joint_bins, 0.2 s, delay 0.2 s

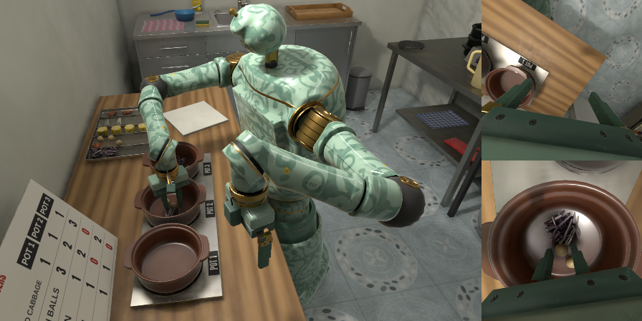R joints 100 7 -101 90 -120 94 -39, 465 29 46, 0 0 -100, 100 8 0, 33. L joints 134 82 -99 113 158 -140 88, 400 421 253, 0 0 -100, 0 100 0, 110. Torso joints 247. Base. Camera 613 823 794, -35 -72 -60, -89 45 -1

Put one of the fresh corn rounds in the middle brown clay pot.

141 133 134 134 136 138 125 77 128 128 128 128 128 128 128 255 128 128 128 128
